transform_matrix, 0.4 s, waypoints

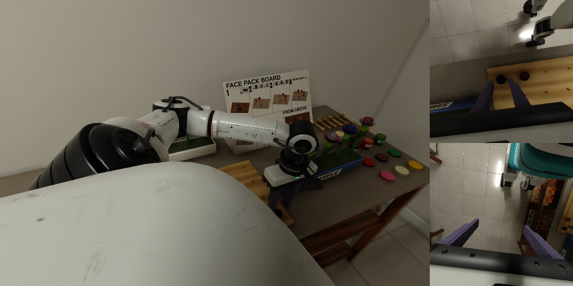R 331 -169 372, 0 0 -100, 0 100 0, 128. L 412 353 62, 0 0 -100, -100 0 0, 43. Base. Head 69 39. Camera 101 80 602, 28 72 -63, 93 -36 0
right matrix: -1.000 0.000 0.000 0.331 0.000 1.000 0.001 -0.169 0.000 0.001 -1.000 0.372; gripper: 0.128
left matrix: -0.005 -1.000 -0.002 0.412 -1.000 0.005 -0.001 0.353 0.001 0.002 -1.000 0.062; gripper: 0.043
base: 0.000 0.000 0.000
head: 1.201 0.680

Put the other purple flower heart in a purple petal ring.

right matrix: -1.000 0.000 0.000 0.331 0.000 1.000 0.001 -0.170 0.000 0.001 -1.000 0.373
left matrix: -0.139 -0.990 -0.002 0.413 -0.990 0.139 -0.001 0.355 0.001 0.002 -1.000 0.062
base: -0.001 0.000 0.000
